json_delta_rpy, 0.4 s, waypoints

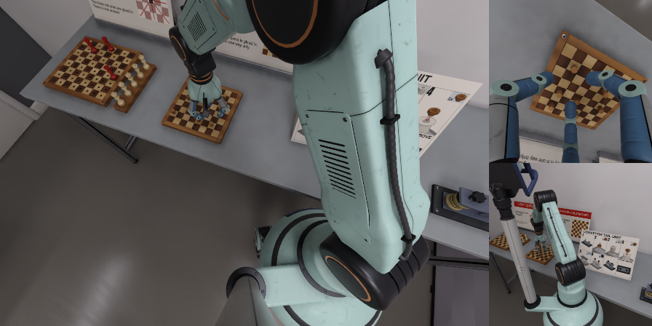R 436 281 126, 1 1 -100, 47 88 1, 48, tips 0 -33 147, 27 16 147, -27 16 146. Base. Head -5 69. Camera 26 206 695, 36 -3 -93, -9 -100 0

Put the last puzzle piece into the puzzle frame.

{"arm": {"position": {"x": -49.2, "y": -21.2, "z": 68.0}, "rotation": {"roll": -0.6, "pitch": -0.6, "yaw": -0.1}, "grip": 1.00, "thumb": {"thumb_x": 0.0, "thumb_y": -46.6, "thumb_z": 0.5}, "index": {"index_x": 43.9, "index_y": 25.8, "index_z": -0.5}, "middle": {"middle_x": -44.3, "middle_y": 25.3, "middle_z": -0.2}}, "base": {"forward": 0.2, "left": 0.1, "turn_left": 0.0}}
